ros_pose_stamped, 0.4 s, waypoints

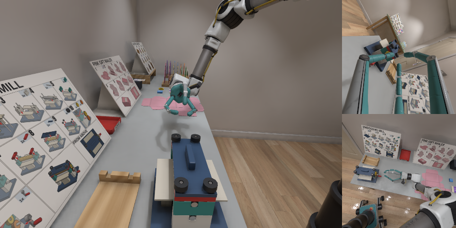R 399 -350 165, 33 94 -7, 78 -24 58, 34, tips 0 -23 199, 20 12 199, -20 12 199. Base. Camera 633 127 364, -35 -86 -38, -93 35 5
pose: {position: {x: 0.3986, y: -0.3498, z: 0.1645}, orientation: {x: -0.440, y: -0.584, z: -0.651, w: 0.205}}
gripper: {position: 0.0339}
thumb: {thumb_x: 0.0000, thumb_y: -0.0233, thumb_z: 0.1993}
index: {index_x: 0.0198, index_y: 0.0120, index_z: 0.1993}
middle: {middle_x: -0.0204, middle_y: 0.0119, middle_z: 0.1994}
base: {forward: 0.0000, left: 0.0000, turn_left: 0.000}

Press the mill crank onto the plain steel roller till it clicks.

pose: {position: {x: 0.3964, y: -0.3555, z: 0.1965}, orientation: {x: -0.441, y: -0.581, z: -0.652, w: 0.206}}
gripper: {position: 0.0341}
thumb: {thumb_x: 0.0000, thumb_y: -0.0225, thumb_z: 0.1993}
index: {index_x: 0.0192, index_y: 0.0118, index_z: 0.1992}
middle: {middle_x: -0.0209, middle_y: 0.0121, middle_z: 0.1994}
base: {forward: -0.0001, left: 0.0005, turn_left: 0.000}
